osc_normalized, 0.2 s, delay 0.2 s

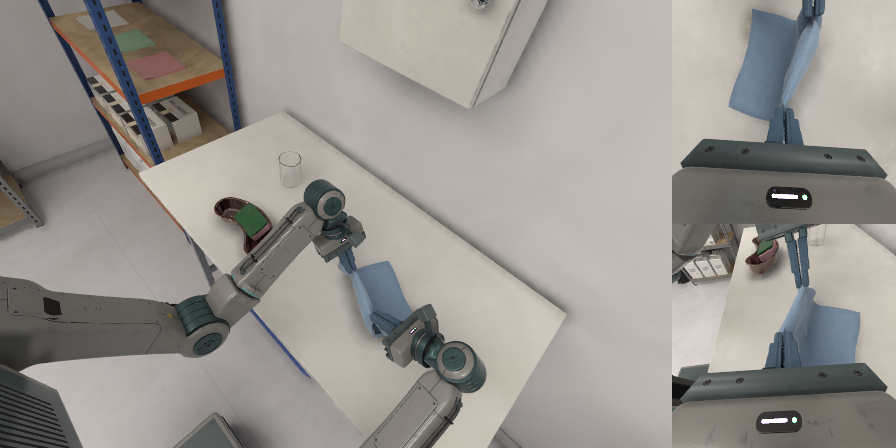R 638 -76 93, 4 86 -52, 100 -5 0, 2. L 687 56 93, 12 -39 -91, -96 18 -20, 3. Camera 312 -197 793, 49 41 -77, 71 -70 8

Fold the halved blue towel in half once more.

[-0.090, 0.039, -0.103, -0.076, 0.004, -0.010, 1.00, -0.083, 0.039, -0.100, 0.053, 0.003, 0.007, 1.00]
